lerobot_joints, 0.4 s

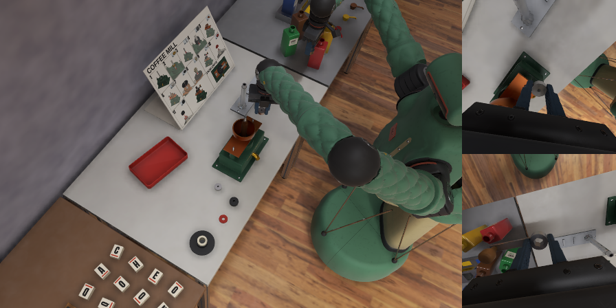R joints 116 67 -84 130 -62 106 -91, 509 -303 241, 0 0 -100, 38 93 0, 34. L joints 139 19 -126 109 132 -65 160, 661 -24 171, 1 0 -100, -100 -8 -1, 26. Torso joints 480. Camera 691 897 1384, 4 -51 -86, -99 -15 4
{"right_j1.pos": 116.4, "right_j2.pos": 67.2, "right_j3.pos": -84.0, "right_j4.pos": 130.2, "right_j5.pos": -62.2, "right_j6.pos": 105.7, "right_j7.pos": -90.6, "right_grip.pos": 31, "left_j1.pos": 138.9, "left_j2.pos": 18.9, "left_j3.pos": -126.4, "left_j4.pos": 108.9, "left_j5.pos": 131.5, "left_j6.pos": -65.1, "left_j7.pos": 159.9, "left_grip.pos": 24, "t1.pos": 480.3}

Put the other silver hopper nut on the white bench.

{"right_j1.pos": 116.4, "right_j2.pos": 67.1, "right_j3.pos": -84.0, "right_j4.pos": 130.2, "right_j5.pos": -62.2, "right_j6.pos": 105.8, "right_j7.pos": -90.5, "right_grip.pos": 0, "left_j1.pos": 136.7, "left_j2.pos": 18.6, "left_j3.pos": -122.0, "left_j4.pos": 110.3, "left_j5.pos": 129.6, "left_j6.pos": -66.6, "left_j7.pos": 148.1, "left_grip.pos": 0, "t1.pos": 481.1}
